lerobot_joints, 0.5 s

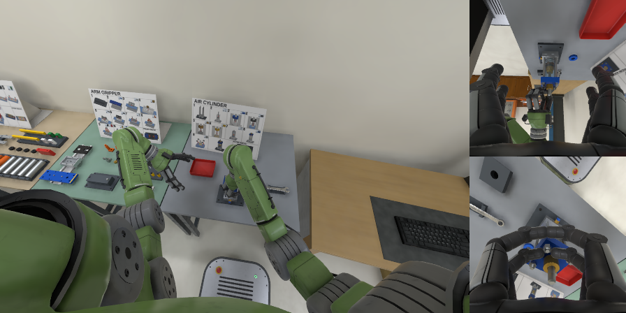R joints -36 0 34 80 117 152 26, 421 49 151, 0 0 -100, -59 81 0, 0, tips 18 -6 129, 18 4 129, -18 12 131, -18 -14 131. L joints 34 -10 72 37 143 165 -96, 449 281 202, 0 -65 -76, 100 0 0, 126, tips 18 74 147, 18 -74 147, -18 -74 147, -18 74 147. Torso joints 830. Base. Camera 104 13 847, 58 8 -81, 14 -99 0
{"right_j1.pos": -35.6, "right_j2.pos": 0.2, "right_j3.pos": 34.4, "right_j4.pos": 79.8, "right_j5.pos": 117.1, "right_j6.pos": 151.7, "right_j7.pos": 26.4, "right_grip.pos": 0, "right_thumb_x.pos": 18.4, "right_thumb_y.pos": -5.6, "right_thumb_z.pos": 128.6, "right_index_x.pos": 18.4, "right_index_y.pos": 4.0, "right_index_z.pos": 128.8, "right_middle_x.pos": -18.4, "right_middle_y.pos": 12.0, "right_middle_z.pos": 130.6, "right_ring_x.pos": -18.4, "right_ring_y.pos": -13.5, "right_ring_z.pos": 130.6, "left_j1.pos": 33.5, "left_j2.pos": -10.5, "left_j3.pos": 72.1, "left_j4.pos": 37.3, "left_j5.pos": 142.6, "left_j6.pos": 164.6, "left_j7.pos": -96.1, "left_grip.pos": 100, "left_thumb_x.pos": 18.4, "left_thumb_y.pos": 74.0, "left_thumb_z.pos": 146.6, "left_index_x.pos": 18.4, "left_index_y.pos": -74.1, "left_index_z.pos": 146.5, "left_middle_x.pos": -18.4, "left_middle_y.pos": -74.1, "left_middle_z.pos": 146.5, "left_ring_x.pos": -18.4, "left_ring_y.pos": 74.1, "left_ring_z.pos": 146.5, "t1.pos": 830.2, "forward.pos": 0.0, "left.pos": 0.0, "turn_left.pos": 0.0}

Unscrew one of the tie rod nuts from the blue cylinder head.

{"right_j1.pos": -33.7, "right_j2.pos": -2.6, "right_j3.pos": 42.6, "right_j4.pos": 72.0, "right_j5.pos": 121.9, "right_j6.pos": 145.9, "right_j7.pos": -18.9, "right_grip.pos": 0, "right_thumb_x.pos": 18.4, "right_thumb_y.pos": 11.3, "right_thumb_z.pos": 115.0, "right_index_x.pos": 18.4, "right_index_y.pos": -22.3, "right_index_z.pos": 104.6, "right_middle_x.pos": -18.4, "right_middle_y.pos": -18.1, "right_middle_z.pos": 105.4, "right_ring_x.pos": -18.4, "right_ring_y.pos": 17.5, "right_ring_z.pos": 105.4, "left_j1.pos": 33.5, "left_j2.pos": -10.3, "left_j3.pos": 71.9, "left_j4.pos": 37.4, "left_j5.pos": 142.7, "left_j6.pos": 164.5, "left_j7.pos": -95.9, "left_grip.pos": 100, "left_thumb_x.pos": 18.4, "left_thumb_y.pos": 74.0, "left_thumb_z.pos": 146.6, "left_index_x.pos": 18.4, "left_index_y.pos": -74.1, "left_index_z.pos": 146.5, "left_middle_x.pos": -18.4, "left_middle_y.pos": -74.1, "left_middle_z.pos": 146.5, "left_ring_x.pos": -18.4, "left_ring_y.pos": 74.1, "left_ring_z.pos": 146.5, "t1.pos": 830.2, "forward.pos": 0.0, "left.pos": -0.1, "turn_left.pos": 0.0}
